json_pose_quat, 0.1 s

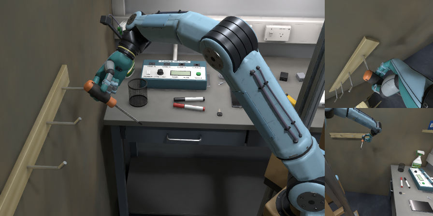R 479 -596 406, 76 63 -16, 33 -58 -75, 23, tips 15 27 124, 24 64 124, 6 65 125, -10 43 55, -22 42 51. Camera 963 210 1064, -53 -59 -61, -75 67 0
{"arm": {"position": [0.479, -0.596, 0.406], "rotation": [0.454, -0.758, 0.063, -0.464], "gripper": 0.023, "thumb": [0.015, 0.027, 0.124], "index": [0.024, 0.064, 0.124], "middle": [0.006, 0.065, 0.125], "ring": [-0.010, 0.043, 0.055], "little": [-0.022, 0.042, 0.051]}}

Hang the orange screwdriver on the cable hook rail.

{"arm": {"position": [0.480, -0.595, 0.405], "rotation": [0.445, -0.759, 0.052, -0.473], "gripper": 0.008, "thumb": [0.022, 0.065, 0.108], "index": [0.022, 0.048, 0.118], "middle": [0.006, 0.046, 0.116], "ring": [-0.010, 0.042, 0.056]}}
